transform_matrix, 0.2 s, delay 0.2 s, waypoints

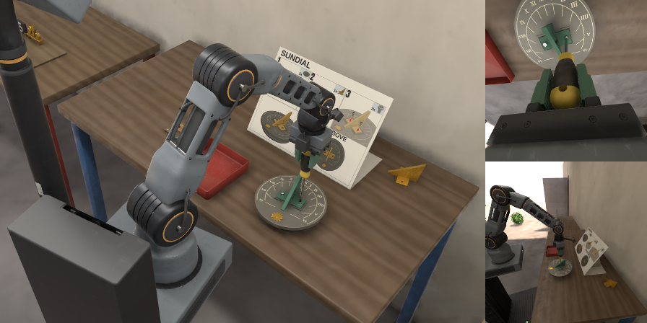R 481 -161 1055, 0 0 -100, -16 -99 0, 31. Base. Camera -531 -476 1982, 66 33 -67, 47 -88 3
matrix: 0.987 -0.159 0.004 0.481 -0.159 -0.987 -0.003 -0.161 0.005 0.003 -1.000 1.055; gripper: 0.031
base: 0.000 0.000 0.000

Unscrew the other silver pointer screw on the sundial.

matrix: 0.697 0.717 -0.002 0.480 0.717 -0.697 0.001 -0.159 -0.001 -0.002 -1.000 1.053; gripper: 0.001
